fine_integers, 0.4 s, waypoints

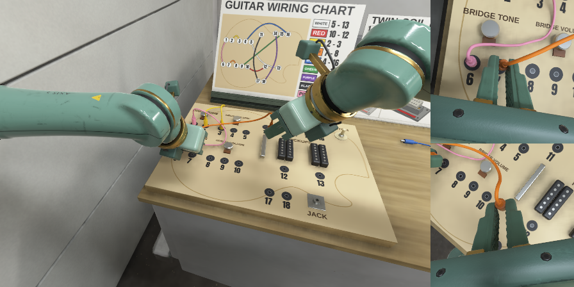R 510 -118 142, 48 32 -82, 57 -82 1, 10. L 552 60 58, 55 -18 -82, -31 -95 0, 10. Base. Head 0 43. Camera 188 0 408, 73 0 -68, 0 -100 0
50975,-11774,14173,-27083,-8481,-8609,1010,55196,5972,5846,28717,-4552,9098,1015,0,0,0,1,7516

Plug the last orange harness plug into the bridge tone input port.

50958,-11782,14181,-27073,-8483,-8629,35,55171,5968,5267,28718,-4554,9096,18,1,1,0,-10,7513
